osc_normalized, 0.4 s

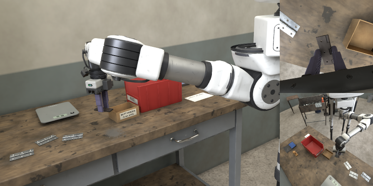R 763 -146 87, 0 0 -100, -19 -98 0, 26. Camera 342 683 413, 29 -91 -29, -96 -28 -9

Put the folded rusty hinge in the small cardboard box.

[-0.051, -0.198, 0.060, 0.000, 0.001, 0.428, 0.58]
